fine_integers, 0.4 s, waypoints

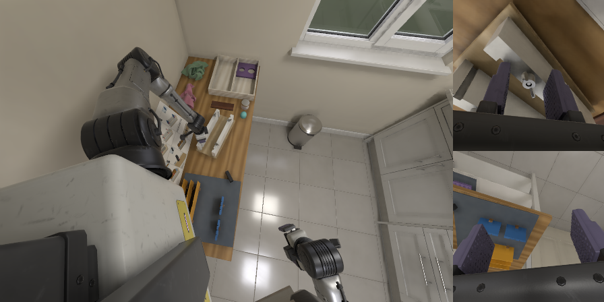R 357 -130 1190, 0 0 -100, 0 -100 0, 94. L 174 500 955, 0 0 -100, 7 100 0, 42. Base. Head 70 69. Camera 179 52 1807, 12 34 -93, 94 -34 0
35694,-13021,119031,31415,3,1,9400,17445,50027,95469,-1061,-31367,51,4244,0,0,0,12230,12013

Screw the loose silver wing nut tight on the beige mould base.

35703,-12995,119007,31416,2,-1,9400,17534,50057,95437,-1084,-31365,38,244,-4,-17,2,12227,12013
